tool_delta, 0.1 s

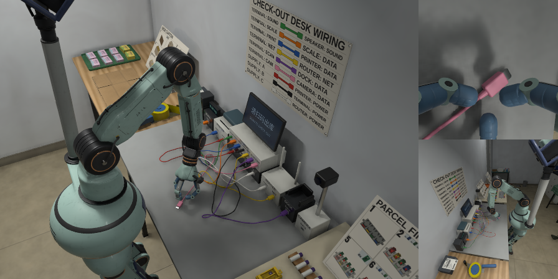R -112 1089 947, -21 87 -45, -97 -25 -3, 24, tips 0 -20 133, 18 10 133, -17 10 133. Base. Camera 1112, 0 63 77, 100 0 0

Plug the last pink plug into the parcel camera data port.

R500499515500500500501i500500500m500500500 B500500500
